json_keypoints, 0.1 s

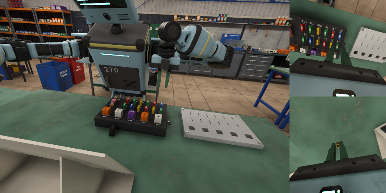R 635 -314 74, 0 -1 -100, 33 94 0, 12. L 360 291 171, 0 0 -100, 0 100 0, 21. Base. Camera 905 290 371, -89 -12 -44, -16 98 6
{"right": {"points": [634.9, -313.6, 193.8, 630.1, -329.5, 73.8, 640.8, -299.1, 73.7]}, "left": {"points": [360.3, 291.1, 290.6, 359.8, 311.5, 170.6, 359.7, 270.7, 170.6]}, "base": [0.0, 0.0, 0.000]}

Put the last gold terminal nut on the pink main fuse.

{"right": {"points": [609.7, -278.5, 206.8, 605.6, -292.1, 86.8, 614.0, -265.2, 86.7]}, "left": {"points": [360.0, 291.1, 290.7, 359.6, 311.4, 170.7, 359.5, 271.1, 170.7]}, "base": [0.0, 0.1, 0.000]}
